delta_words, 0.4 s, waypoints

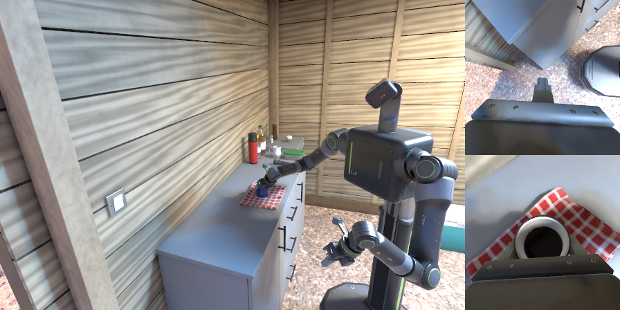R 140 780 1521, -31 74 60, 89 0 46, 83. L 291 700 755, -41 83 37, 89 29 34, 0. Camera 830, -2 34 94, 100 6 0

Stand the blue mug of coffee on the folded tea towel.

R right 0 tipaway 0 open 25 L tipaway 0
